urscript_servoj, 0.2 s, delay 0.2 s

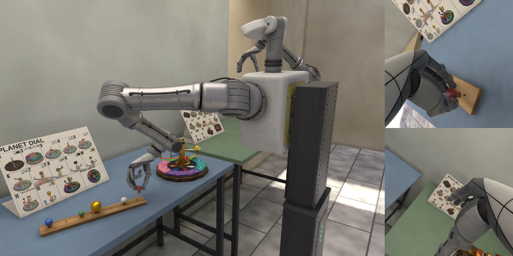R joints -9 90 58 122 98 -100 31, 408 -525 522, 0 0 -100, 100 0 0, 104, tips 9 -10 133, 25 112 135, 7 113 135, -11 113 131. L joints 80 56 -119 130 47 -94 136, 491 313 74, -23 30 -93, -77 -63 -1, 17, tips 16 -34 134, 25 -67 135, 7 -67 135, -11 -44 63. Torso joints 790. Base. Camera -329 1010 611, 58 -77 -26, -80 -60 -1
servoj([-0.1490, 1.5637, 1.0042, 2.1283, 1.7072, -1.7405, 0.5341]) # right
rq_move(0) # right
set_thumb([0.009, -0.010, 0.133]) # right
set_index([0.025, 0.112, 0.135]) # right
set_middle([0.007, 0.113, 0.135]) # right
set_ring([-0.011, 0.113, 0.131]) # right
servoj([1.4040, 0.9831, -2.0850, 2.2743, 0.8131, -1.6440, 2.3676]) # left
rq_move(214) # left
set_thumb([0.016, -0.034, 0.134]) # left
set_index([0.025, -0.067, 0.135]) # left
set_middle([0.007, -0.067, 0.135]) # left
set_ring([-0.011, -0.044, 0.063]) # left
set_torso([0.790])
set_base([0.000, 0.000, 0.0000])

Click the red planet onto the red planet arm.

servoj([-0.1480, 1.5659, 1.0048, 2.1267, 1.7089, -1.7412, 0.5347]) # right
servoj([1.5231, 0.8149, -1.9694, 2.3523, 1.0389, -1.7731, 2.4542]) # left
rq_move(250) # left
set_thumb([0.016, -0.041, 0.132]) # left
set_index([0.025, -0.063, 0.134]) # left
set_middle([0.007, -0.064, 0.134]) # left
set_ring([-0.011, -0.046, 0.060]) # left
set_torso([0.789])
set_base([0.000, 0.000, -0.0001])
